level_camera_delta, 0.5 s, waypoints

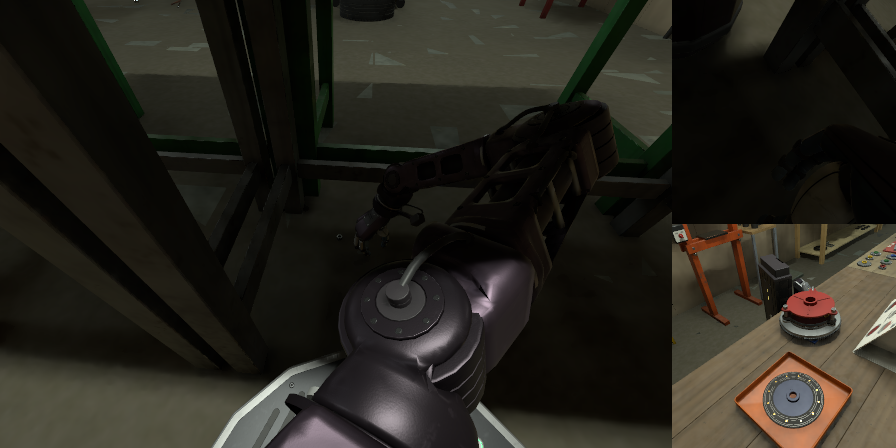R 97 547 413, 27 96 5, -93 28 -24, 29, tips 12 18 104, 20 60 106, 5 60 105, -8 34 56, -18 33 50. Base. Head -62 48. Camera 746, 0 74 67, 100 0 0

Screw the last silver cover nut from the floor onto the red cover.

R478508542501569495501t500500500i500500500m500501501r500500500l500500499 B500500500 E501500
